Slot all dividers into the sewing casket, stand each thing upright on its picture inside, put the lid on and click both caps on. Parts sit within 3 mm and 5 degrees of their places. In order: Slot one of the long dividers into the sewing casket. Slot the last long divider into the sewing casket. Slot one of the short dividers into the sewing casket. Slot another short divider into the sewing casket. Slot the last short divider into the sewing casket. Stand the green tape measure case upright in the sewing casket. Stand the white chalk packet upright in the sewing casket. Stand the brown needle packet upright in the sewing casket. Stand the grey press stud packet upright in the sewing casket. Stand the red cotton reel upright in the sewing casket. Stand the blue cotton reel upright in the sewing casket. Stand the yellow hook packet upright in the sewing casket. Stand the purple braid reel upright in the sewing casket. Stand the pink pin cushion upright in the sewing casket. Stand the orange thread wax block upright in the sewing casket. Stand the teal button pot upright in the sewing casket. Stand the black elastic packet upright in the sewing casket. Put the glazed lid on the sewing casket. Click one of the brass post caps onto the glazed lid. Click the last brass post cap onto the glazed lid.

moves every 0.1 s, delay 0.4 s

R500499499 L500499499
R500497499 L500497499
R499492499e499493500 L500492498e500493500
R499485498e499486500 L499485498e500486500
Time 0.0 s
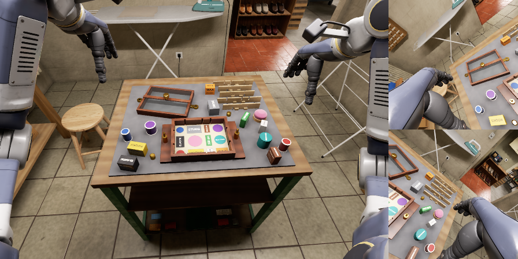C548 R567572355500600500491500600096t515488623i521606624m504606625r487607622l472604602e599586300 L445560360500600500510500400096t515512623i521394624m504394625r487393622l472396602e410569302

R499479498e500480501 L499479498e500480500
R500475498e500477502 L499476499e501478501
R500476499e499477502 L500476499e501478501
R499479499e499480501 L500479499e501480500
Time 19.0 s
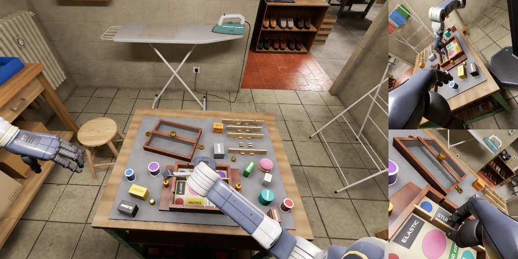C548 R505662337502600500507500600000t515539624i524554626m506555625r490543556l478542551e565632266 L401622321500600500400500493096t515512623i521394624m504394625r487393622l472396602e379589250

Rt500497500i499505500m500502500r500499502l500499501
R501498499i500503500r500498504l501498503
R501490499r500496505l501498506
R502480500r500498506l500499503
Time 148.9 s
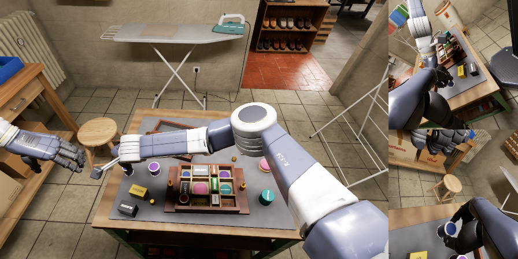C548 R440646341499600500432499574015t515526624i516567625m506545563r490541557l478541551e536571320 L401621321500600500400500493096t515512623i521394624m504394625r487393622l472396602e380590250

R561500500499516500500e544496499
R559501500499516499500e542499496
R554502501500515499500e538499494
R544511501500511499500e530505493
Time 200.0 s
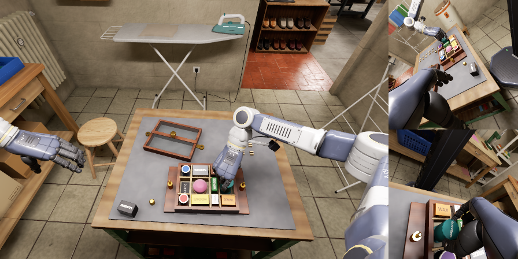C548 R529653328500600500449500414025t515519625i515573625m507545563r490543556l478542551e595582305 L401621321500600500400500493096t515512623i521394624m504394625r487393622l472396602e379590250

R501505499
R500505499
R500503499
hold
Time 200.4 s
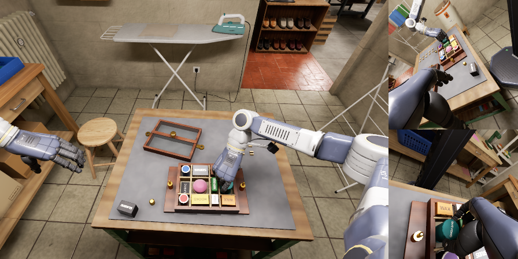C548 R529655328500600500449500414025t515519625i515573625m507545563r490543556l478542551e595584305 L401621321500600500400500493096t515512623i521394624m504394625r487393622l472396602e379590250

hold
Rt500508499i501492499
R501500499t500501500i500499500
Rt500499500i500501500
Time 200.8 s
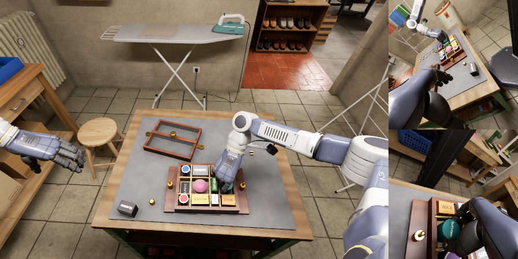C548 R529657328500600500449500414025t515519625i515573625m507545563r490543556l478542551e594585305 L401621321500600500400500493096t515512623i521394624m504394625r487393622l472396602e379590250

Rt500498500i500503500
R500500499t500497500i500503500
Rt500497500i500503500
R500498499m500500501r500500501l500500501
R501489499m500499505r500500503l501499504e501491503
R500480499m500499506r500499504l500499503
R492473498m500500506r500498506l501498505
R481471495500499500500m499500506r500499504l500500503
R466480492499497500500m499500505r500501503l500500503e480493516
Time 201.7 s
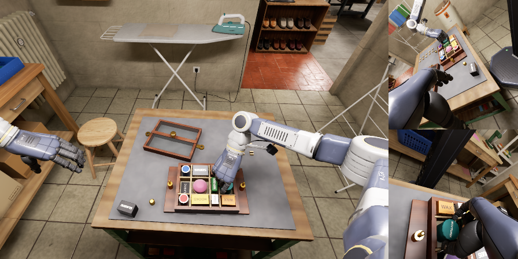C548 R529655328500600500449501414032t515515625i515578625m507544564r490542557l478541552e595583305 L401621321500600500400500493096t515512623i521394624m504394625r487393622l472396602e379590250

R453492489499495500500t500501500i500499500r500499504l501499503e467498521
R445498488500495500500t501506499i501494499m500500501r500499503l501499502e460502521
R443500487500495500500t500501500i500499500m500500501l501499502e454503520
R444500487500495500500t500501500r500500501e452502517
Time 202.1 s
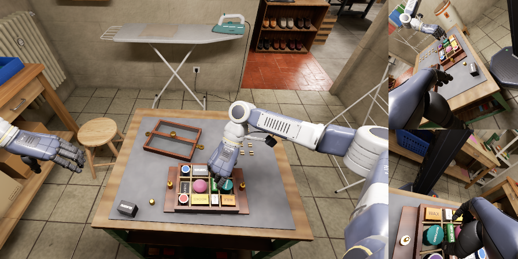C548 R522645327500600501450500414031t515515625i515578625m506544572r490541562l478540557e594580307 L401621321500600500400500493096t515512623i521394624m504394625r487393622l472396602e379590250

R445499487500495501500e450502513
R444499487501495501500e448501509
R444499487501495501500e446501505
R444499487500495501500e442499501
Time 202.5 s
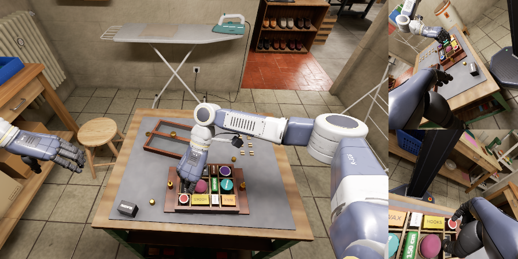C548 R498644321501600500457500410027t515517624i515576625m506544574r490540566l479539559e577579316 L401622321500600500400500493096t515512623i521394624m504394625r487393622l472396602e380590250

R445500487500495501500e441498496
R447499488500495501500e441499490
R451501488500496500500e443499484
R461508490501497501500e452502482
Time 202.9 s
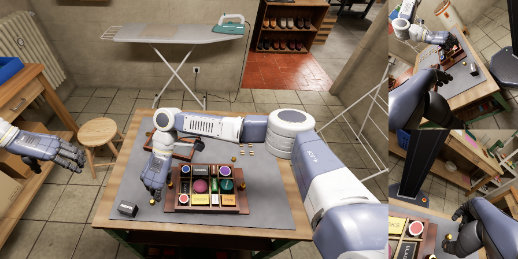C548 R472644316500600500464500407029t515517624i515577625m506544574r490540566l479539560e553580320 L401622321500600500400500493096t515512623i521394624m504394625r487393622l472396602e380590250

R473515493501498501500e462504482
R486519496e475507485
R495517498
R500510499
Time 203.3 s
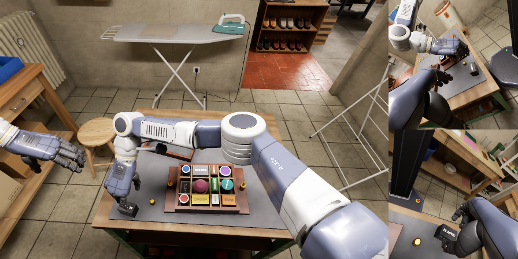C548 R449645310501600499471499404029t515517624i515577625m506544574r490540566l479539560e527579316 L401621321500600500400500493096t515512623i521394624m504394625r487393622l472396602e380590250

R502503500
hold
hold
hold
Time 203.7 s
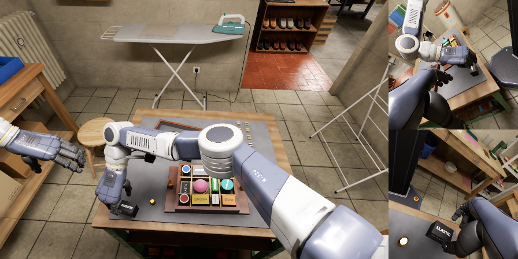C548 R443653309501600499472499404029t515517624i515577625m506544574r490540566l479539560e515582309 L401622321500600500400500493096t515512623i521394624m504394625r487393622l472396602e380590250

hold
R502499498
R503499498
R503499499500499500500
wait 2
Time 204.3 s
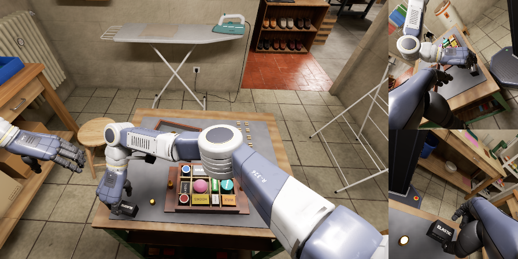C548 R443653309500600500472500404029t515517624i515577625m506544574r490540566l479539560e515582309 L401622321500600500400500493096t515512623i521394624m504394625r487393622l472396602e380590250

R500507498
R500516497501501500500
R500518497
R501514498
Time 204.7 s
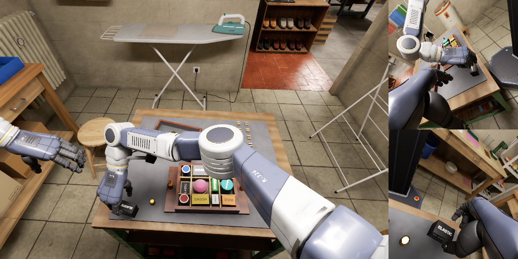C548 R444653309500600499473500404029t515517624i515577625m506544574r490540566l479539560e515582309 L401622321500600500400500493096t515512623i521394624m504394625r487393622l472396602e380590250

R501508499
hold
hold
Rt500504500i500496500
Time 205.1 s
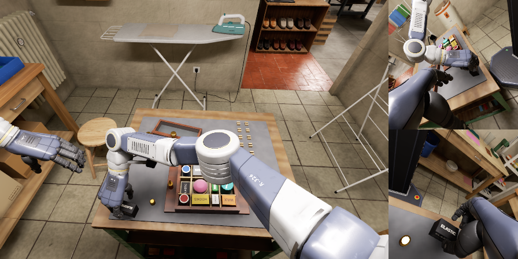C548 R443659309501600500472500404029t515517624i515577625m506544574r490540566l479539560e514585307 L401622321500600500400500493096t515512623i521394624m504394625r487393622l472396602e380590250

Rt500512500i500488500
Ri500488500
Rt500504499i500496499r500500499l500500499
Rt500507498i501492498m500500498r500500498l500501498
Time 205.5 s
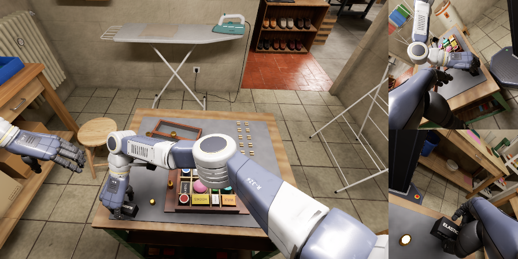C548 R443661309500600500472500404028t515517624i515577625m506544574r490540566l479539560e513586306 L401622321500600500400500493096t515512623i521394624m504394625r487393622l472396602e380590250

R502499498t501512497i502488497m500500497r500500497l501500497
Rr500500497l501501497
Rt501513497i501488497m500500497r500500497
Rm500500497r500500497l501500498
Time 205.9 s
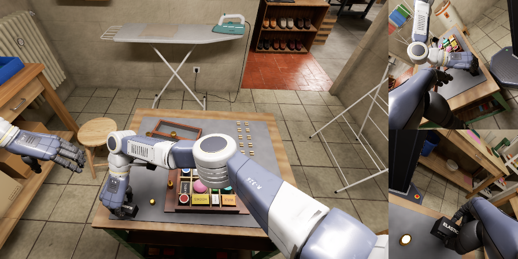C548 R443661309500600500472500404017t515524624i515570625m506544574r490540566l479539559e513586306 L401622321500600500400500493096t515512623i521394624m504394625r487393622l472396602e380590250

Rm500500497r500500497l500500498
Rm500500497l500500498
R501497499i502488497m500500497r500501497l500500498
R501490499
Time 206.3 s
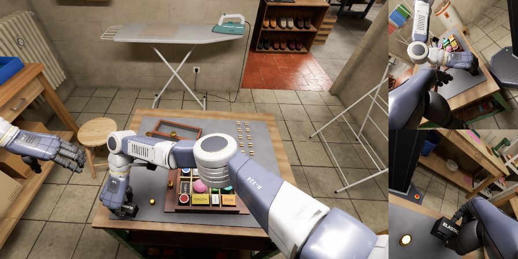C548 R443661309500600500472500404016t515525624i515568625m506544570r490540562l479540556e513586306 L401622321500600500400500493096t515512623i521394624m504394625r487393622l472396602e380590250

R502481499m500500497r500501497l500501498
R503472499
R504465500500502500500e513483513
R510465503500511500500m500501498r500501499l500501499e528485519
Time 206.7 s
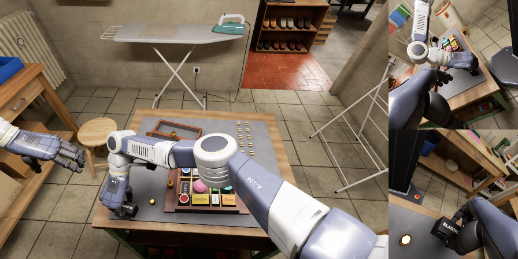C548 R443660309500600500472500404016t515526624i515568625m506544566r490541559l479540553e513586306 L401622321500600500400500493096t515512623i521394624m504394625r487393622l472396602e380590250

R518469506500520500500e545489522
R528479509500524501500e555495520
R534491511499525501500e557499514
R536497512499525500500
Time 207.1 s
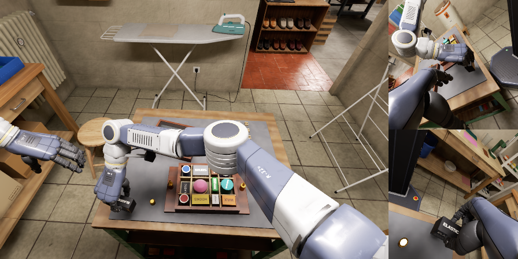C548 R444647309500600501469501405016t515526624i515568625m506544564r490541557l478541552e518581311 L401622321500600500400500493096t515512623i521394624m504394625r487393622l472396602e380590250

R535498512499525500500
R534500512500525500500e551498499
R535500513500525500500e549495496
R536499513500526500500e548495492
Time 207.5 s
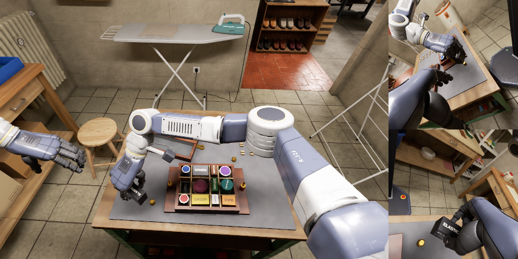C548 R456640314500600500436500423016t515526624i515568625m506545562r490542556l478541551e541578320 L401622321500600500400500493096t515512623i521394624m504394625r487393622l472396602e380590250

R535499513500526500500e546494489
R535500512499525500500e541491488
R535502512499524500500e536490487
R531509511500521500500
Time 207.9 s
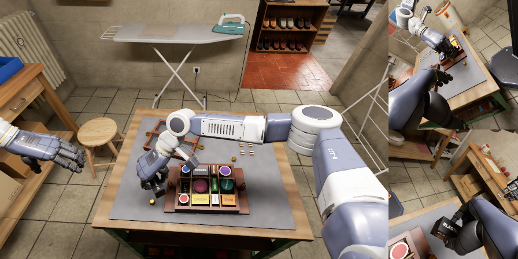C548 R473640321500600500409500458016t515526624i515568625m506545562r490542556l478541551e571576319 L401622321500600500400500493096t515512623i521394624m504394625r487393622l472396602e380590250

R525517509501516500500
R515519505500509500500
R507518502
R502511500
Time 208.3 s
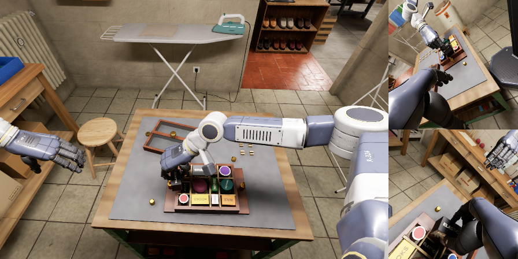C548 R486641327500600500400499490016t515526624i515568625m506545562r490542556l478541551e584573314 L401621321500600500400500493096t515512623i521394624m504394625r487393622l472396602e379590250

hold
hold
hold
R501500498501501500500
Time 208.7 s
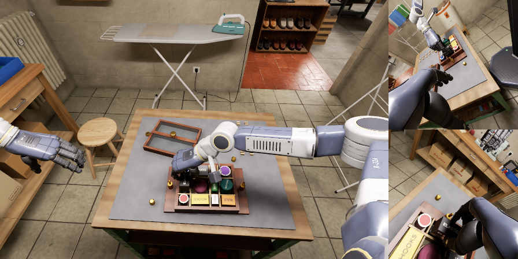C548 R492649329499600499400499502016t515526624i515568625m506545562r490542556l478541551e590576310 L401622321500600500400500493096t515512623i521394624m504394625r487393622l472396602e379590250

R500503498
R500504499501501499500e498498502
R500505499e496498503
R500505499e498502501
R501505499e498504500
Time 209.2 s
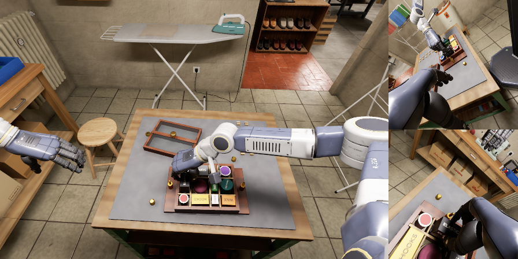C548 R492649329500600500400500502016t515526624i515568625m506545562r490542556l478541551e590576310 L401622321500600500400500493096t515512623i521394624m504394625r487393622l472396602e379590250

R501505499e500504499
R501505499e500504499
R501505499e498504500
R501505499e498504500
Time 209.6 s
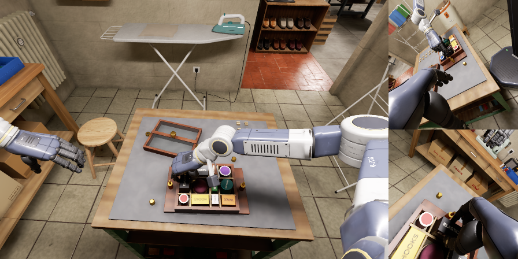C548 R492652329501600501400501503016t515526624i515568625m506545562r490542556l478541551e589576311 L401621321500600500400500493096t515512623i521394624m504394625r487393622l472396602e379590250

R501505499e498504500
R501505499e500504499
R501505499e499505499
R501505499e498504500
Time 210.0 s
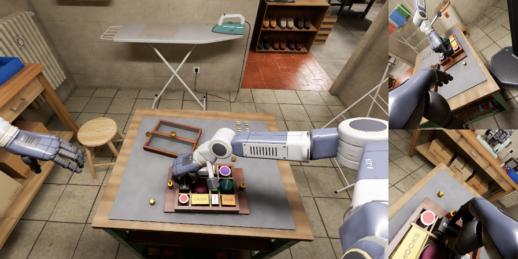C548 R492654329501600501400501503016t515526624i515568625m506545562r490542556l478541551e588578311 L401622321500600500400500493096t515512623i521394624m504394625r487393622l472396602e379590250

R500504499e498503500
Re499502500
R501500499
Rt502513497r499501500
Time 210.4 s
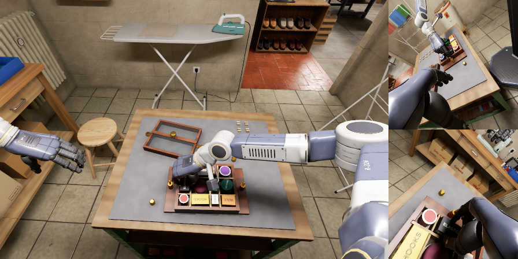C548 R492657329501600501400501503016t515526624i515568625m506545562r490542556l478541551e588579311 L401622321500600500400500493096t515512623i521394624m504394625r487393622l472396602e379590250

hold
hold
R501499499t501510498i501490498
Rt500504499i500496499
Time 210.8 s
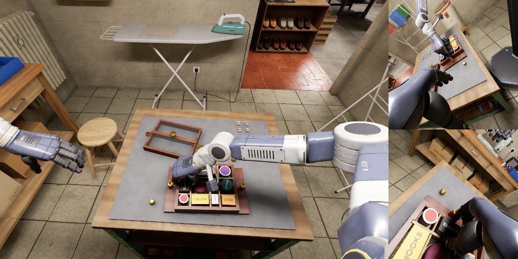C548 R491658329500600501400500503016t515526624i515568625m506545562r490542556l478541551e588580311 L401622321500600500400500493096t515512623i521394624m504394625r487393622l472396602e379590250

Rt500499500i500501500
Rt500498500i500502500
Rt500498500i501502500
hold
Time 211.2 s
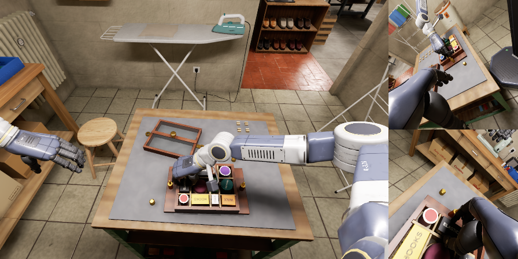C548 R492658329501600501400501503016t516525624i515568625m506545562r489543556l478541551e588580311 L401622321500600500400500493096t515512623i521394624m504394625r487393622l472396602e379590250

R501497499t500499500i500501500
R501489499t500499500m500499502r500499501l500499501
R501479500500501501500m500499506r500500503
R500470503499503501500t500499500m500498507r501498506l501498505e503482503
R498466510500506500500i500501500m500499507r500499504l501499504
